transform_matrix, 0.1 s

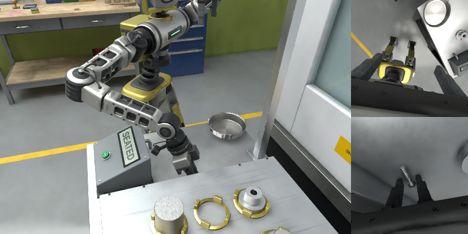R 439 -462 17, 43 6 -90, -39 91 -12, 26. L 275 -48 396, 0 0 -100, 0 -100 0, 110. Camera 659 -1003 677, -39 71 -58, 88 48 0
right matrix: -0.815 -0.387 0.431 0.439 -0.402 0.914 0.061 -0.462 -0.417 -0.123 -0.900 0.017; gripper: 0.026
left matrix: 1.000 0.001 0.000 0.275 0.001 -1.000 -0.002 -0.048 0.000 0.002 -1.000 0.396; gripper: 0.110

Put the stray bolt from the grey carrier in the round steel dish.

right matrix: -0.815 -0.387 0.432 0.439 -0.402 0.914 0.061 -0.462 -0.418 -0.124 -0.900 0.017
